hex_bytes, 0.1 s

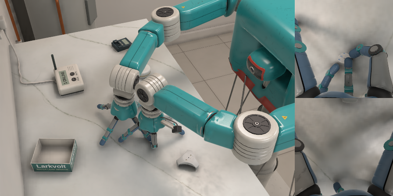R -80 815 709, -6 100 5, 80 8 -59, 126, tips 0 -105 99, 104 0 100, 0 105 99, -104 0 100. L 11 810 653, 0 100 2, 15 2 -99, 32, tips 0 23 111, 96 0 108, 0 -22 111, -96 0 109. Camera 811, 0 70 72, 100 0 0

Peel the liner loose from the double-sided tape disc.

8008008008008008000008008008008008008008008008008008008007FF806807800800800BFE800800800800800800800800800800800800
